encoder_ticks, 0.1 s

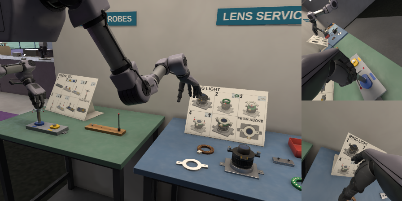R joints 18 18 88 4 -68 25, 585 -428 1120, 7 2 -100, 91 -41 5, 96, tips 15 -12 123, 26 105 124, 5 106 125, -16 106 122, -40 102 103. L joints 8 35 82 72 -97 -97, 389 410 1015, 0 0 -100, 9 100 0, 5, tips 15 -37 124, 21 -54 125, 5 -60 125, -12 -43 56, -28 -40 51. Torso joints 716. Base. Camera -449 -623 1399, 90 34 -28, 36 -93 2
2253,2253,3048,2094,1271,2337,96,15,-12,123,26,105,124,5,106,125,-16,106,122,-40,102,103,2138,2450,2981,2866,944,941,5,15,-37,124,21,-54,125,5,-60,125,-12,-43,56,-28,-40,51,716,0,0,2048

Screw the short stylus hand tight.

2253,2254,3049,2095,1270,2337,96,15,-12,123,26,105,124,5,106,125,-16,106,122,-40,102,103,2134,2452,2988,2865,953,961,0,15,-38,123,21,-54,124,5,-60,125,-12,-43,56,-27,-40,51,716,0,0,2048
